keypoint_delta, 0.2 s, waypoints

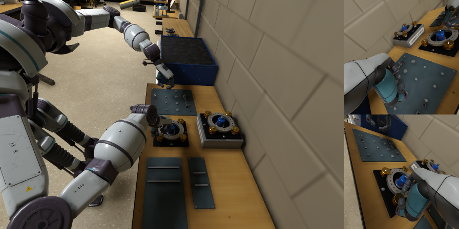R -2 695 610, 0 100 -2, 75 1 66, 10, tips 24 37 133, 26 79 135, 8 54 93. L 6 650 1003, 0 100 0, -93 0 37, 6, tips 24 -39 134, 26 -77 136, 9 -54 93. Base. Camera 1554, 6 66 75, 100 -8 0

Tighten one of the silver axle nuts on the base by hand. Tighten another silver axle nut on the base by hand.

R502499499505500493492500514t500500501i500500500m500500500 L500500500496500502504500499t500500500i500500500m500500500 B500500500
